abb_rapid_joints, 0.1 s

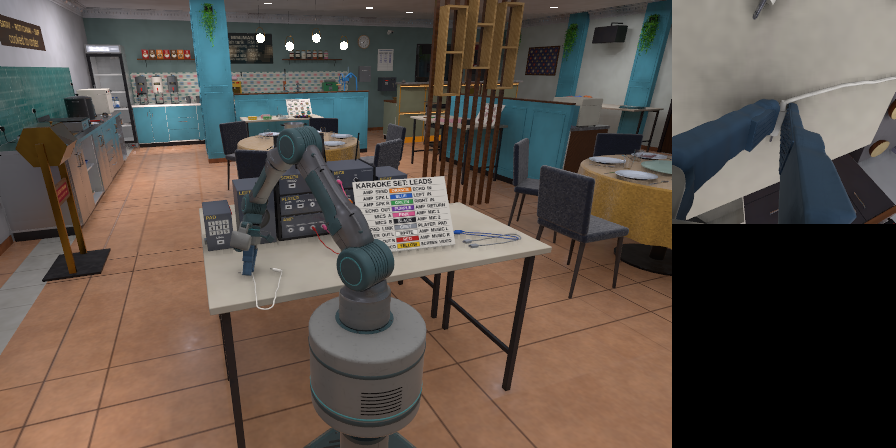R joints -34 36 102 23 55 -56, 406 346 812, -34 16 -93, -90 24 37, 7. Torso joints 67. Base. Camera -964 276 1511, 92 -18 -36, -19 -98 -1
MoveAbsJ [-33.7,36.2,102.1,23.1,55.5,-56.0], vmax, fine, tool0;
g_MoveTo 7.2;
Set_torso [67.0];
Set_base [0.0,0.0,0.0];

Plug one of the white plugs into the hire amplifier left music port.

MoveAbsJ [-34.1,36.8,101.3,24.6,54.6,-53.2], vmax, fine, tool0;
g_MoveTo 7.8;
